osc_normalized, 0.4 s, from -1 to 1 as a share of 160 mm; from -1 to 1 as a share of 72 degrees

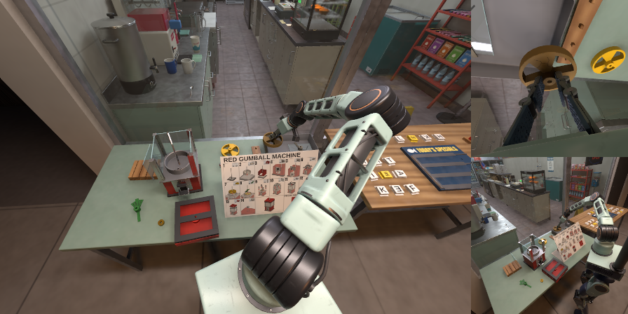R 587 -388 152, 49 8 -87, -15 99 0, 25. Base. Camera -8 104 824, 60 -26 -75, -40 -92 0

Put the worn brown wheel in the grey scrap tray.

[-0.016, -0.242, -0.164, -0.004, 0.001, 0.019, 1.00, 0.000, 0.000, 0.000]
